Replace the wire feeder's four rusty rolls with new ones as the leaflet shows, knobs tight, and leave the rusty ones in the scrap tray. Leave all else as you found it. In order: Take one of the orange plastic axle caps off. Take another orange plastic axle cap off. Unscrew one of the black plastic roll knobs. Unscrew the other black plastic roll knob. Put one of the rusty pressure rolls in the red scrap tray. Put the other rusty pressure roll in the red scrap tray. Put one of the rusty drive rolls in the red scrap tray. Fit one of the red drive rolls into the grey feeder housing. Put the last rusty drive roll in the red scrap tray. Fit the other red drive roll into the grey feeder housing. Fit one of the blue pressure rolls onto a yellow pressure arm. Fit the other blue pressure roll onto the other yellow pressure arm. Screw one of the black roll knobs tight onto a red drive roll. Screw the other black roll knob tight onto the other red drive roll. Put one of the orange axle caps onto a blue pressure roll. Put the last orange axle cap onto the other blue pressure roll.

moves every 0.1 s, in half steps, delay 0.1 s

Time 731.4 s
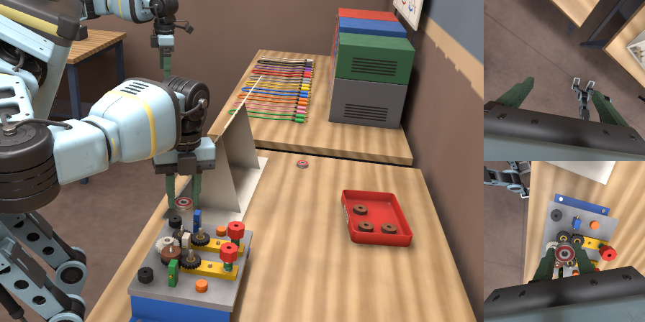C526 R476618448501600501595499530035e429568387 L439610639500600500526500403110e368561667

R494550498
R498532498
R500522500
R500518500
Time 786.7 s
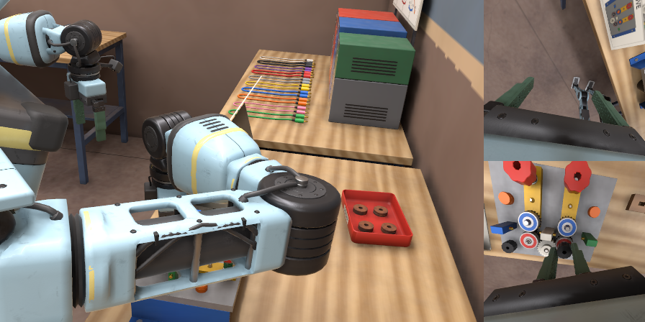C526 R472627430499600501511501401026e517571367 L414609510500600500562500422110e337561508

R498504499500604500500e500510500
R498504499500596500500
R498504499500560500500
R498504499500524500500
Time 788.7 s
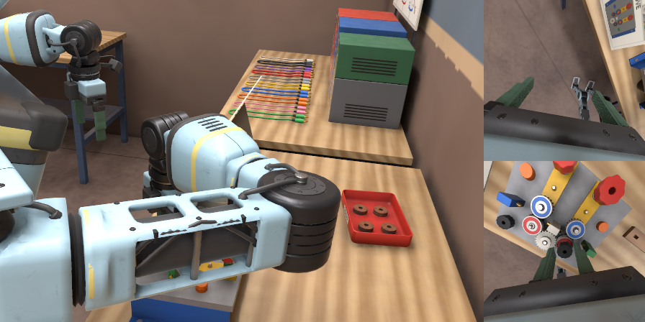C526 R472627430499600501567501426034e517570367 L414610510500600500562500422110e337561508

R500500500500396500500e499490502
R500500500500398500500
R501498498500398500500
R500500500500396500500
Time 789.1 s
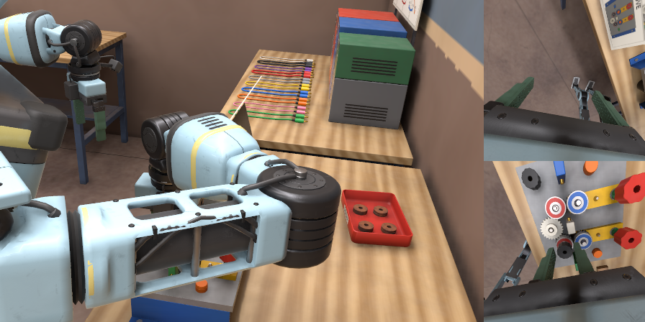C526 R472628430499600501600501494034e517569367 L414610510500600500562500422110e337561507

R500500500500398500500
R500500500500398500500e499490502
R500500500500396500500
R500498500500396500500
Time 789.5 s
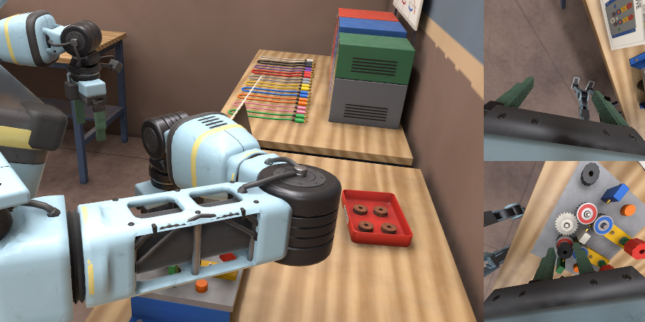C526 R472627430499600501575500566034e517568367 L414610510500600500562500422110e337561508

R500500500500398500500
R502500501500398500500
R500500500500398500500e502490501
R500500500500398500500
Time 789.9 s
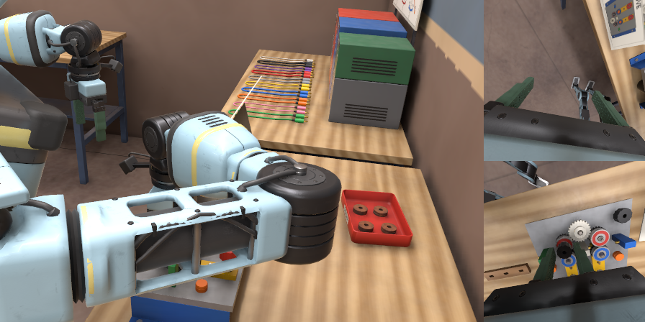C526 R472627430499600500507500600034e517567367 L414610510500600500562500422110e337561507

R500498500500396500500
R500498500500396500500
R500500500500396500500e500492500
R500500500500398500500
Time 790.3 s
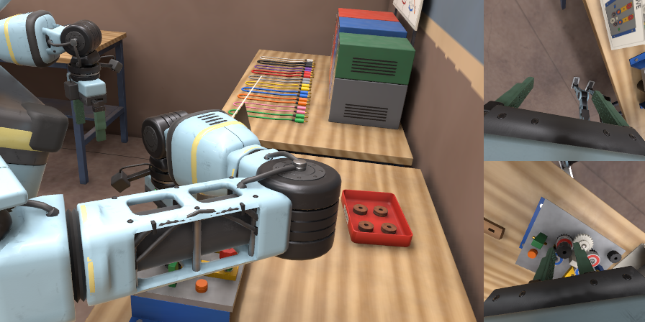C526 R472627430499600500435499576034e517566367 L414610510500600500562500422110e337562508

R500500500502398501500
R500500500500398500500
R502500501500404500500
R500500500500440500500e500492500
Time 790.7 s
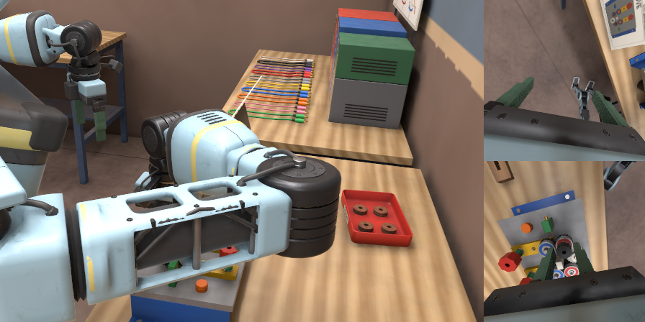C526 R472627430499600500400499510034e517565367 L414610510500600500562500422110e337561508

R500500500
hold
hold
R500500500500500500466
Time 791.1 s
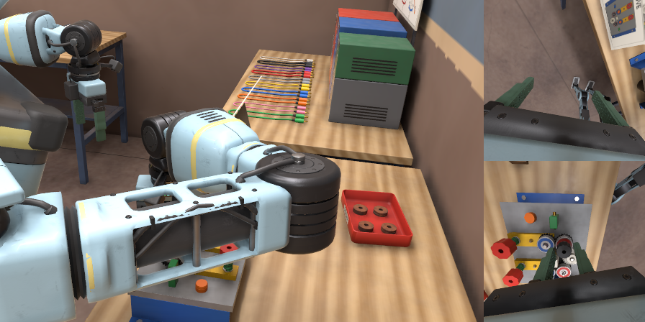C526 R472627430499600500400499492034e517564368 L414610510500600500562500422110e337561508

hold
hold
hold
R498500499500506500500
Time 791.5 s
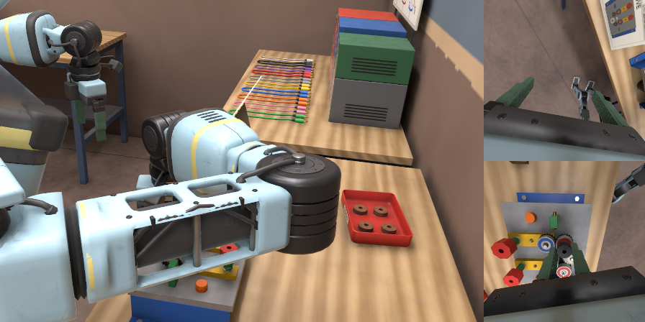C526 R472627430499600500400499492026e517564368 L414610510500600500562500422110e337561508

R498500499500542500500
R498500499500582500500
R498500499500602500500
R498500499500604500500e500500500
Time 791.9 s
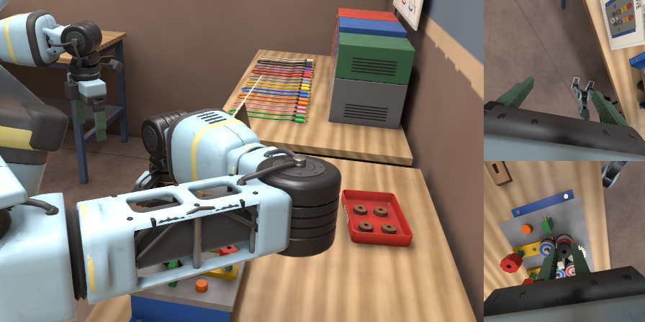C526 R472627430499600500405499532026e517565368 L414610510500600500562500422110e337561508

R498500499500604500500
R498500499500604500500
R498500499500606500500e500502500
R498500499500604500500
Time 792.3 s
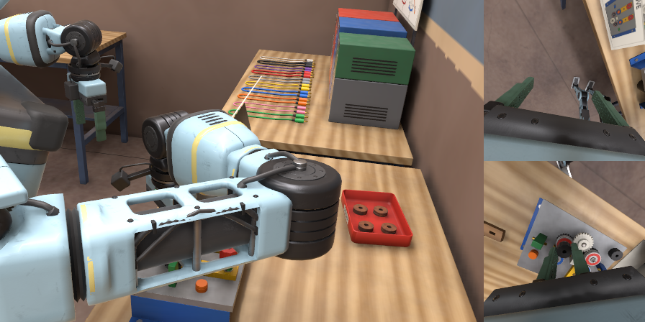C526 R472627430499600500455499589026e517566367 L414610510500600500562500422110e337561508

R498500499500602500500
R498500499500604500500e499502502
R498500499500604500500
R499500502500602500500
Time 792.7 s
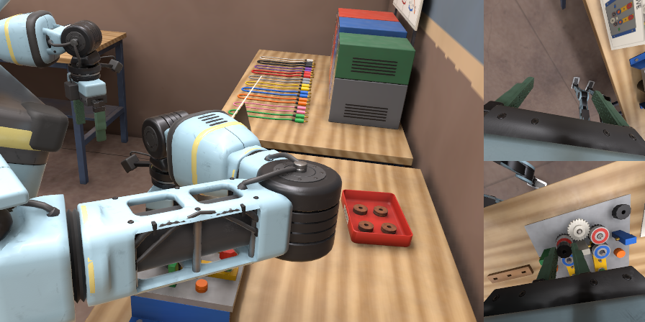C526 R472627430499600500531500595026e517566367 L414610510500600500562500422110e337561508

R499500502500604500500
R499500502500604500500e499502502
R499500502500604500500
R499500502500602500500
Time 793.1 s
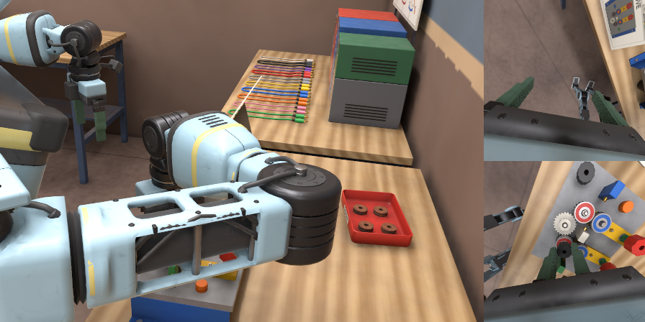C526 R472627430499600500589501546026e517568367 L414610510500600500562500422110e337562508

R500500500500602500500e501502498
R499500502500604500500
R499502502500604500500
R499502502500604500500
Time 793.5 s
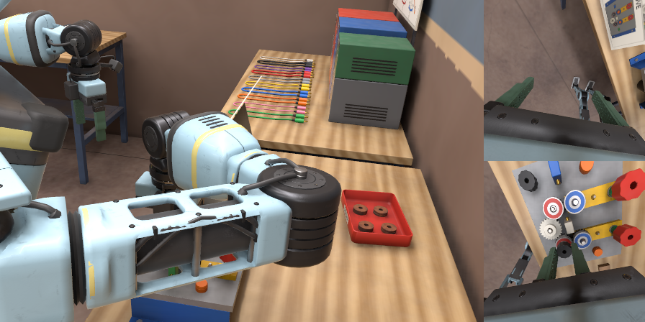C526 R472627430499600500596501470026e517568367 L414610510500600500562500422110e337562508

R500502500500602500500e500502500
R500502500500602500500
R500502500500604500500
R500502500500604500500
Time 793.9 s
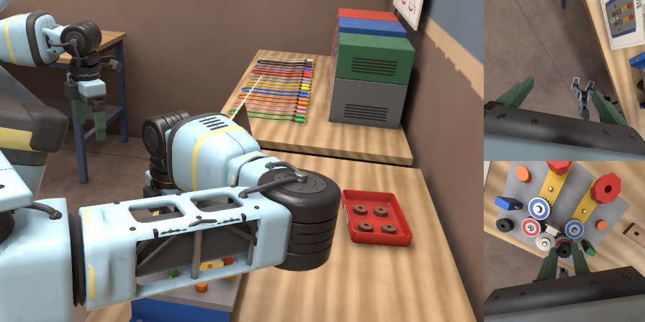C526 R472627430499600500547501412026e517570367 L414610510500600500562500422110e337562508

R500502500500602500500e497504501
R500502500500604500500
R500502500498604499500
R500502500498596499500
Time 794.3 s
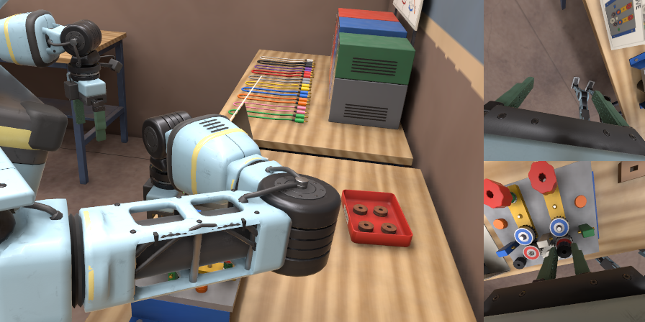C526 R472627430499600501472500404026e517571367 L414610510500600500562500422110e337561507

R500502500500560500500e499500502
hold
hold
hold
